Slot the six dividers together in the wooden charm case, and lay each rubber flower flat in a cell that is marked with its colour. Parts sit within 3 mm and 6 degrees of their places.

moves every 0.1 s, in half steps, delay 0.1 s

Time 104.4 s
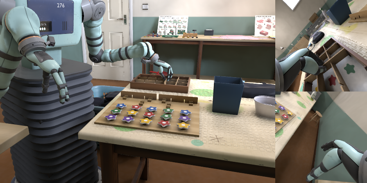C519 R449545390500600500577500436081t513490603i518589604m503589605e384557409 L541578539517598494403518516000t512466604i517457606m503454605e443549572

L499506498
L498504501
L498502501
L498500501
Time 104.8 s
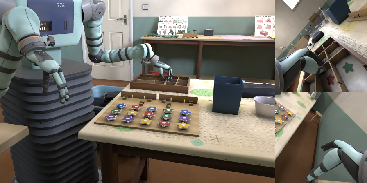C519 R449545390500600500577500436081t513490603i518589604m503589605e384557409 L542579539517598494403518516000t512466604i517457606m503454605e443550572

L498502501
L498504501
L498498501
hold
L500498500
hold
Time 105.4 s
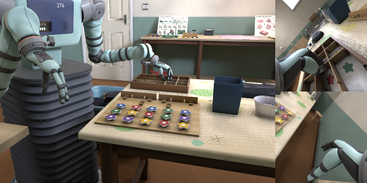C519 R449545389500600500577500436081t513490603i518589604m503589605e384557409 L542579539517598494403518516000t512465604i517457606m503454605e443550572

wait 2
Lt504483493i500514494
Lt502493498i500506498m500503499
L498496501t500501500i501500500m500499500
Li501499500
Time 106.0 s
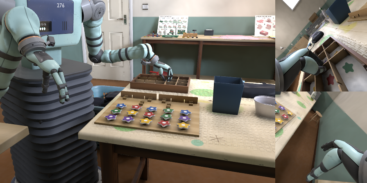C519 R449545389500600500577500436081t513490603i518589604m503589605e384557409 L542579539517598494403518516000t511466604i516456606m503454605e443550572

L498498501t500501500i500498500m500498500
Lt501501500i500498500m500498500
Lt501504500i500495500m500496500
Lt501506500i500494500m500496500
